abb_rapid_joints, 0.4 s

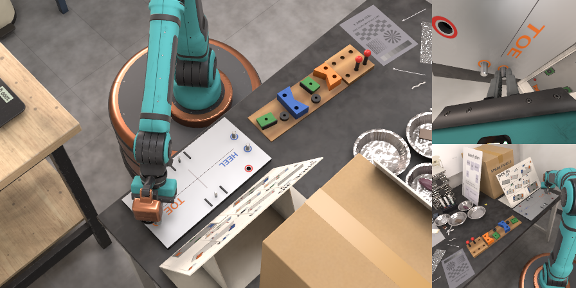R joints 66 0 116 0 35 0, 334 -606 35, 20 -44 -88, 91 41 0, 10. Camera 861 -1051 1528, -29 42 -86, 85 52 -4
MoveAbsJ [65.8,-0.2,116.4,0.3,34.9,-0.4], vmax, fine, tool0;
g_MoveTo 10.5;

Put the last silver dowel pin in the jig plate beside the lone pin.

MoveAbsJ [65.8,-0.1,116.4,0.2,34.9,-0.3], vmax, fine, tool0;
g_MoveTo 28.5;
